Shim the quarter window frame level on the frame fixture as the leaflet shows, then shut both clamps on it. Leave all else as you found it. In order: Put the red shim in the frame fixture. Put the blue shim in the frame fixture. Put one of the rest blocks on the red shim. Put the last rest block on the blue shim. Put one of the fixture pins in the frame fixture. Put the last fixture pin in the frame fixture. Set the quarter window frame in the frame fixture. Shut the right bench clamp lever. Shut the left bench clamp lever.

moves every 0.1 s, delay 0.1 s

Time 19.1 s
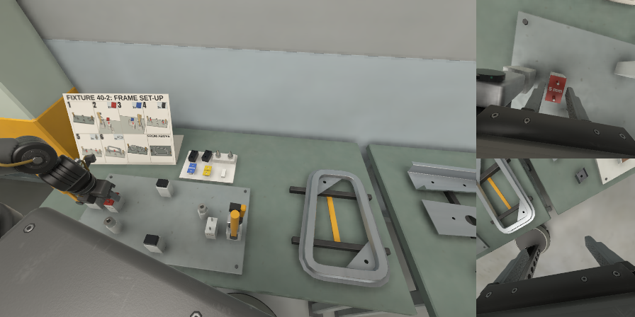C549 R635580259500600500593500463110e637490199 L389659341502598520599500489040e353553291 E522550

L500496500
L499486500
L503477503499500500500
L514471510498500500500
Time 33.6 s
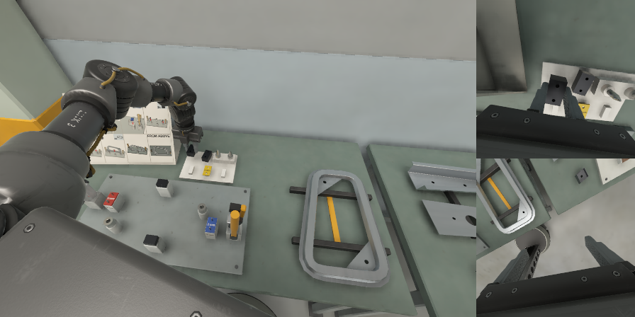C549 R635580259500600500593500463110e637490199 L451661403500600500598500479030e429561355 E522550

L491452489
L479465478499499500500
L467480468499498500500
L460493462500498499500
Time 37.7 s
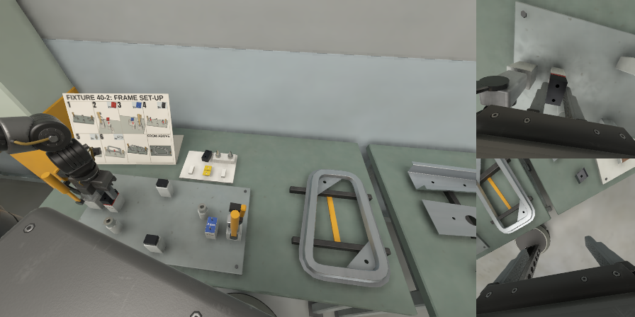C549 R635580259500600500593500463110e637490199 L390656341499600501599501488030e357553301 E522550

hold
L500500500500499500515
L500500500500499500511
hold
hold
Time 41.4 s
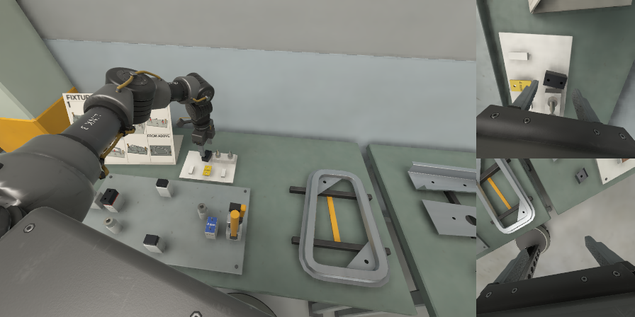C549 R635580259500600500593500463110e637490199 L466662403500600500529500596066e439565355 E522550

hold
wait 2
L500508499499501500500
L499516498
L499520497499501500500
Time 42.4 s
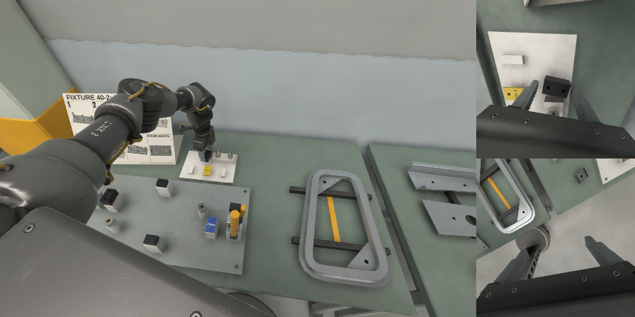C549 R635580259500600500593500463110e637490199 L466670402500600499531501595066e443571354 E522550

hold
hold
L500500500
L500500500501500500460
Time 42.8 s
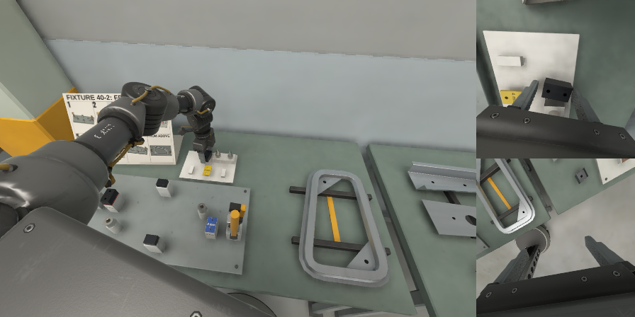C549 R635580259500600500593500463110e637490199 L466672402500600499531501595066e444573354 E522550

L500500500500500500460
L500500500500500500460
L500500500500500500460
L500500500500500500490
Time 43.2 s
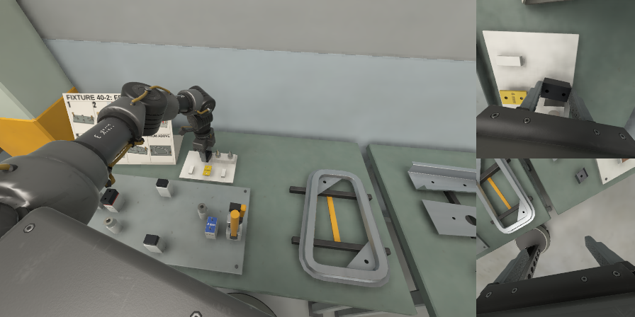C549 R635580259500600500593500463110e637490199 L466672402500600500531500595050e444573354 E522550

L500500500500500500490
L500494500500500500490
L500482499
L500467500
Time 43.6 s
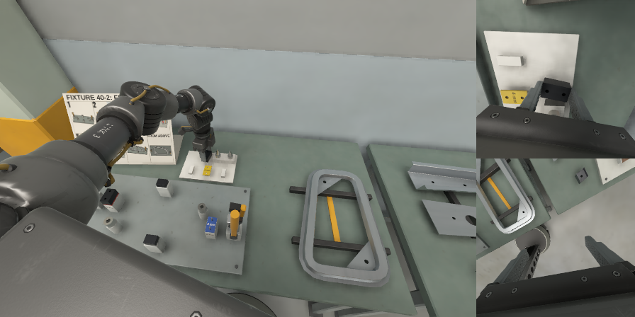C549 R635580259500600500593500463110e637490199 L466671402500600499531501595050e443572354 E522550

L499455499
L500450496
L501449491e478464502
L502458478500498500500
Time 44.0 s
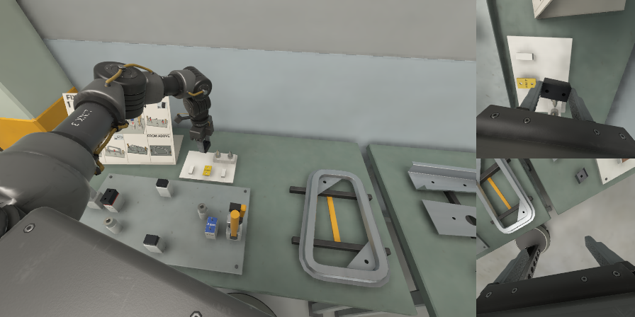C549 R635580259500600500593500463110e637490199 L466656402500600500531500595050e435561355 E522550

L505473462500497500500e469477498
L508486449499496500500e471485495
L510494445499496500500e478492495
L511497445499496499500e482499496
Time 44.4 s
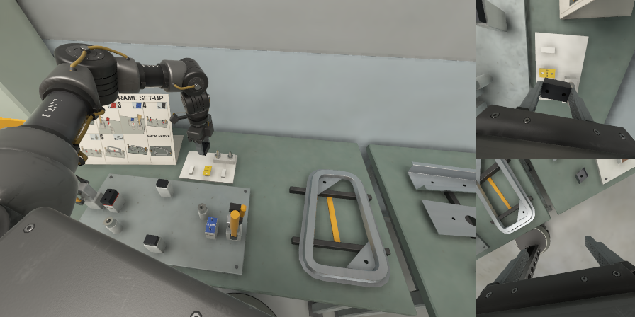C549 R635580259500600500593500463110e638491199 L468644386500600500527500596050e423552354 E522550

L511500445499497499500e488501498
L510500445499497500500e495495499
L508499444499496500500e500494501
L508499442499496500500e503498501
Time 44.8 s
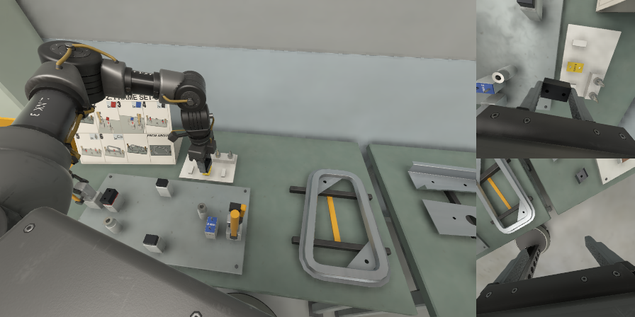C549 R635579259500600500593500463110e637490199 L472643366500600501523499597050e418550353 E522550

L508499442499497500500e510497503
Re500500500 L508499444499497500500e518494504
L507498445499496500500e523496505
L507499446499496500500e528501506
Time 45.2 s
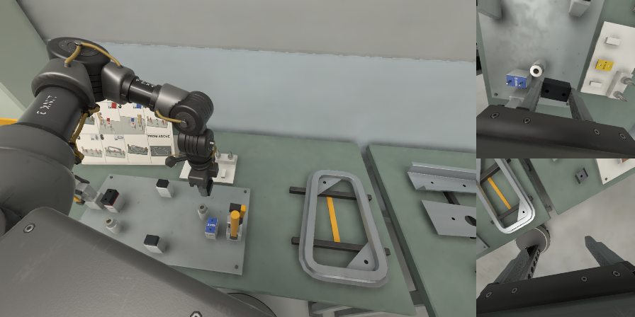C549 R635580259500600500593500463110e638490199 L476644341500600500517500599050e422549354 E522550

L508498447500497500500e536502506
L507501453500498500500e542498505
Re500500500 L504506466499498500500e535500503
Re500500501 L502512481e521507501
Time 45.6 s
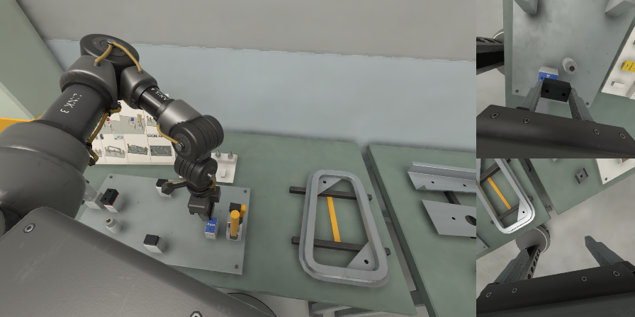C549 R635580259500600500593500463110e637490199 L479644321500600501513499599050e435549356 E522550

L501515492
L499514498
L499507500500500500500
hold
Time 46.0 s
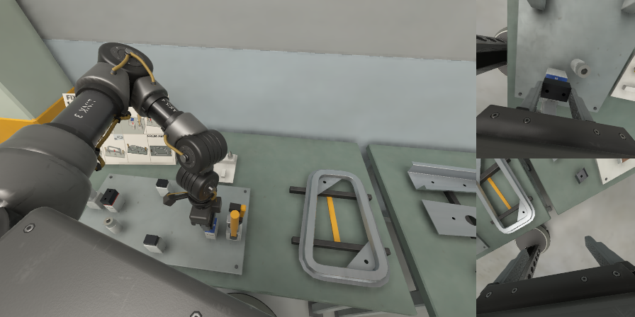C549 R635580259500600500593500463110e637490199 L479649318500600500512500599050e440553356 E522550

hold
hold
L501499500
L501501500500500499500
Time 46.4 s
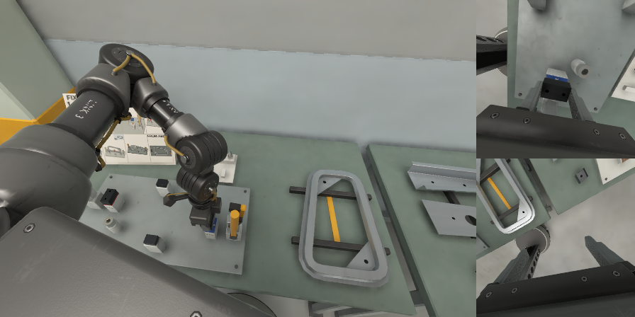C549 R635580259500600500593500463110e637490199 L479649318500600500512500599050e440554357 E522550

L502503500500500498500
L502504500
L502504500
L501505500
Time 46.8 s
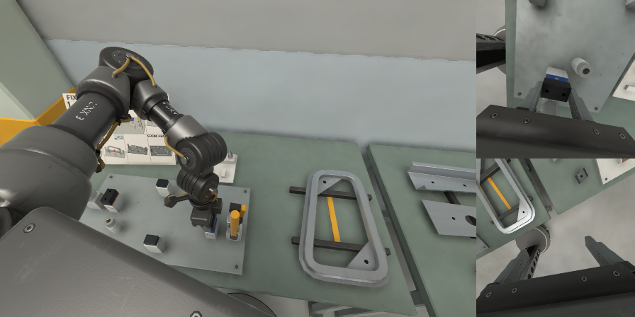C549 R635580259500600500593500463110e637490199 L480651318502600500512500599050e440555356 E522550

L500505500
L500505500
L501506500
L501506500
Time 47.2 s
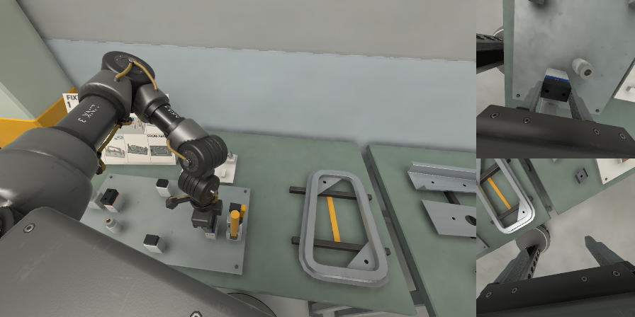C549 R635580259500600500593500463110e638490199 L480653318502600500512500599050e440557356 E522550

L502505500
hold
hold
hold
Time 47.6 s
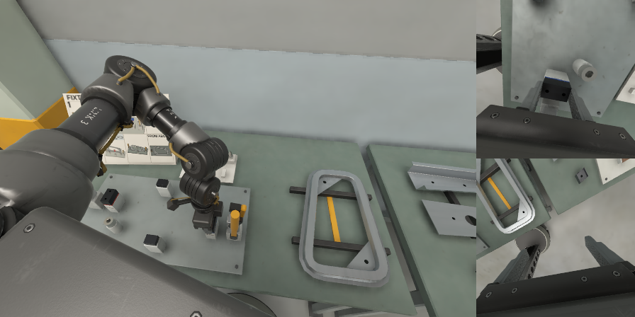C549 R635580259500600500593500463110e638490199 L480655318501600500512500599050e440559356 E522550

L500499500500500500500
hold
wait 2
L500500500500500500514
L500500500500500500511
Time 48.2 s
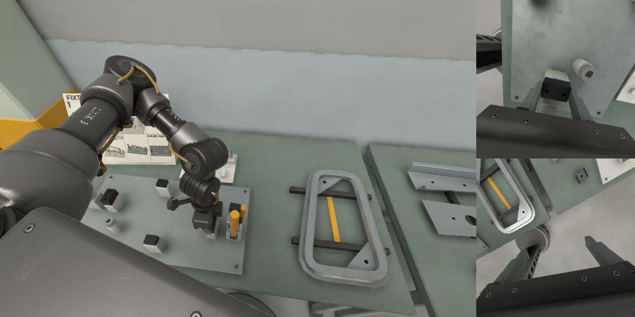C549 R635580259500600500593500463110e637490199 L480655318501600500512500599050e440559356 E522550

hold
hold
L500495500
L500485501500501499500
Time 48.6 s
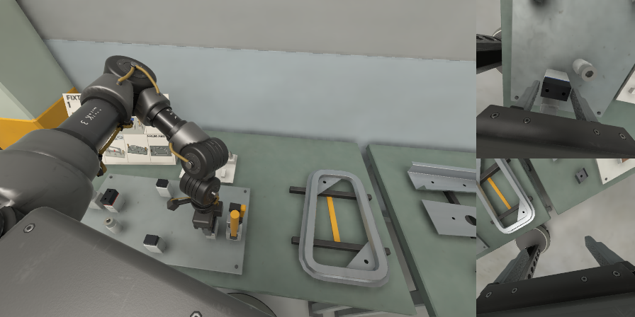C549 R635580259500600500593500463110e637490199 L480655318501600500512500599061e440559356 E522550

L502478509500503499496
L505479526500505500500
L508485541500506500495
L509490550500507500500
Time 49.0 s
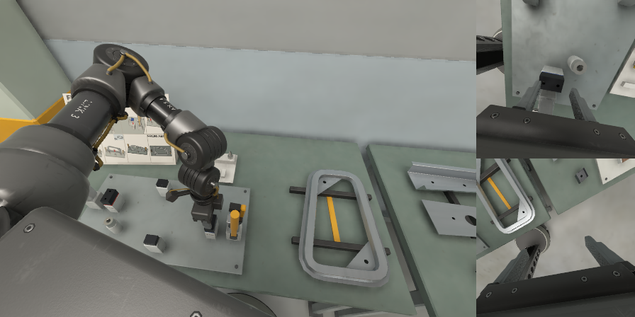C549 R635580259500600500593500463110e637490199 L481648322502600500515500599057e437552357 E522550

L509495553500508500496e487487499
L509500554500508500500
L510503554500508500495
L509503555501508501500
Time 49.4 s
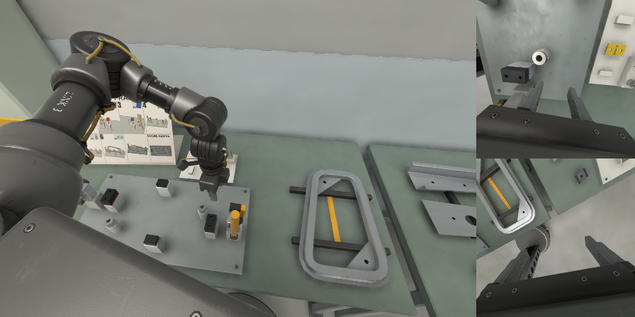C549 R635580259500600500593500463110e637490199 L484646343501600499526501597048e432547356 E522550

L510502555501507500496
L510501554501507500500e518496501
L510500554501508500495
L509499554501508500500
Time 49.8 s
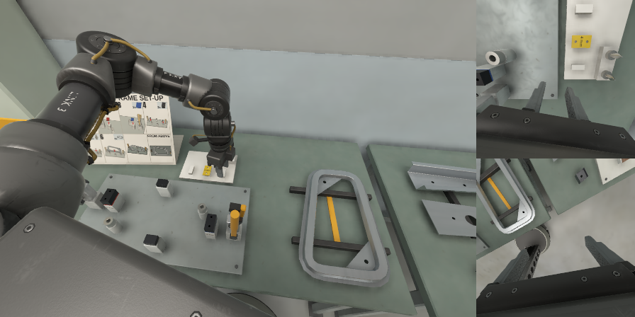C549 R635580259500600500593500463110e637490199 L488647366501600499536501593039e436547356 E522550

L509499554501508500496
L510501554501507500500
L509504547501507500500
L505510536501505501500
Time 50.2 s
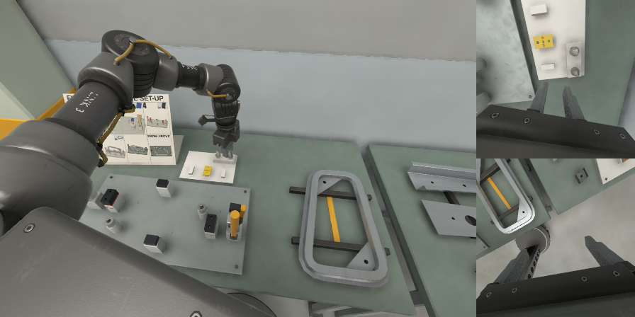C549 R635580259500600500593500463110e638491199 L492647388501600499546501589030e447548357 E522550

L502514523501503501500
L500518510
L500517502501501500503
L499511499
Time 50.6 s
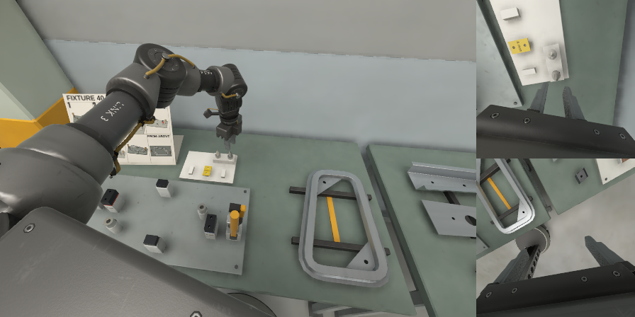C549 R635580259500600500593500463110e637491199 L493652398500600499551501586030e458554355 E522550

L500503500501500500495
hold
hold
hold
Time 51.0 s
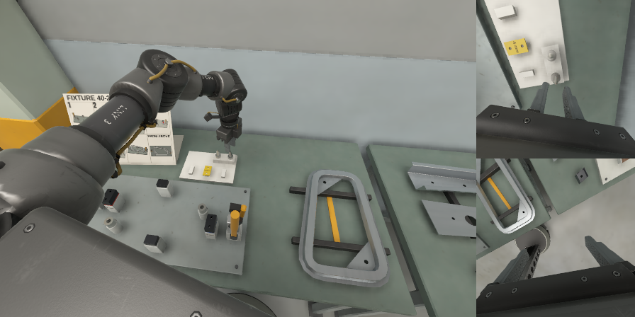C549 R635580259500600500593500463110e638491199 L493655399500600500551500586028e459556355 E522550

hold
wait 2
L499500499
hold
hold
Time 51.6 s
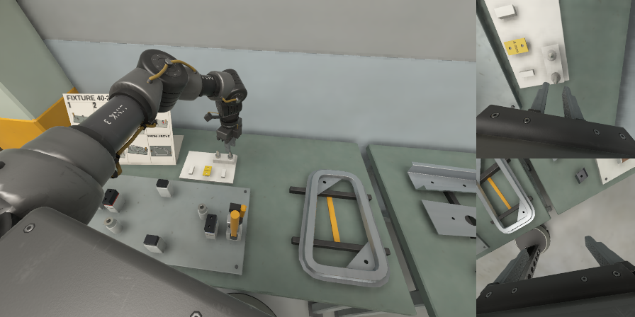C549 R635580259500600500593500463110e637491199 L493655398500600500551500586028e458556355 E522550

hold
L498508501
L497517501
L498521500
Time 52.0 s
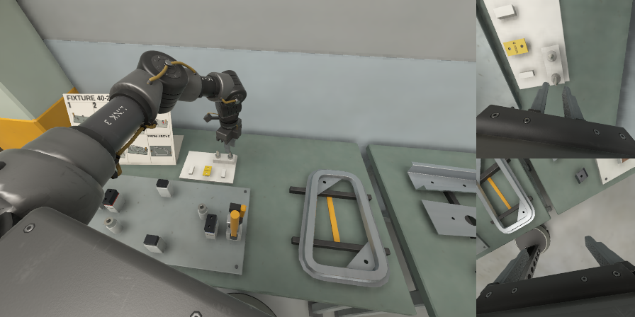C549 R635580259500600500593500463110e637491199 L492657399500600500551500586028e458557355 E522550

L500519501
L501517501
L500515500
L500509500
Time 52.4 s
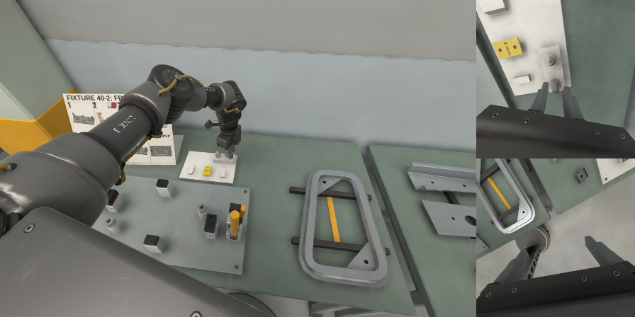C549 R635580259500600500593500463110e637491199 L492664399500600500551500586028e461563354 E522550

hold
hold
L500500500500500500472
hold
hold
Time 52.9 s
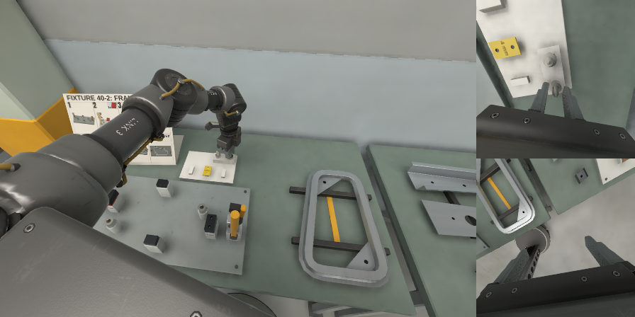C549 R635580259500600500593500463110e637491199 L492666399500600500551500586028e462565353 E522550

hold
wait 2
L499498500
L499488500
L500475500
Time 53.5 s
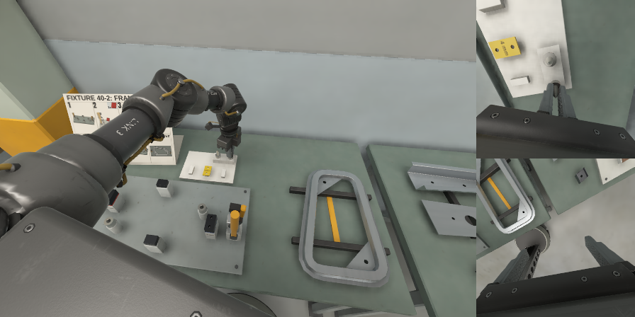C549 R635580259500600500593500463110e637491199 L492666399500600500551500586010e462565353 E522550

L499460500
L498451500
L494449497
L487454490
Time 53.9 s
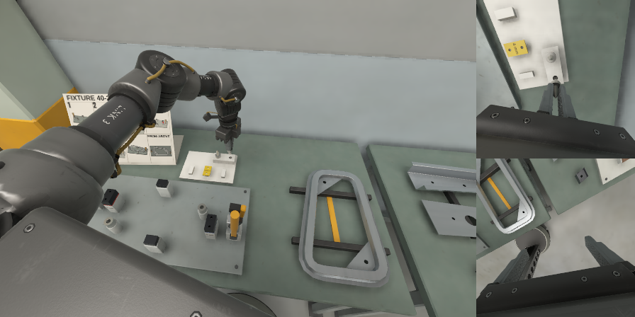C549 R635580259500600500593500463110e637491199 L492652399500600501551499586010e457554356 E522550

L475468479
L464482470
L456494464
L454499461
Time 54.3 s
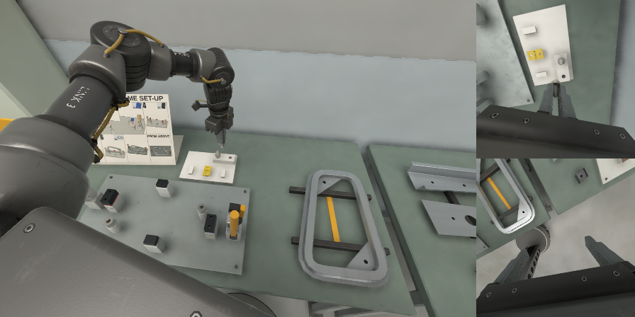C549 R635580259500600500593500463110e637491199 L485639393500600501551499586010e439543356 E522550

L455500461
L456499461e446495486
L456500461
L455501460
